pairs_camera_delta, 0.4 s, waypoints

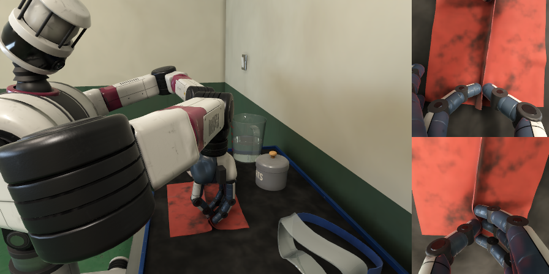R 17 167 577, 1 94 34, 95 -11 28, 0, tips 0 -8 146, 23 1 146, 0 9 148, -23 -2 145. L -7 122 725, 4 100 -5, -99 3 -14, 0, tips 0 12 144, 23 -82 143, 0 -6 144, -23 -87 140. Camera 1341, -1 -94 -34

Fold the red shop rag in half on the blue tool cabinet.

R: position x=+0 y=-22 z=-8 rotation rx=-0.3 ry=+2.3 rz=+0.5 thumb thumb_x=+0 thumb_y=+9 thumb_z=-4 index index_x=+0 index_y=-3 index_z=-1 middle middle_x=+0 middle_y=-9 middle_z=-3 ring ring_x=+0 ring_y=+0 ring_z=+0 | L: position x=+0 y=-25 z=-9 rotation rx=-0.3 ry=-0.7 rz=-0.9 grip=+1 thumb thumb_x=+0 thumb_y=-1 thumb_z=+0 index index_x=+0 index_y=-3 index_z=-2 middle middle_x=+0 middle_y=+0 middle_z=+1 ring ring_x=+0 ring_y=+2 ring_z=+1
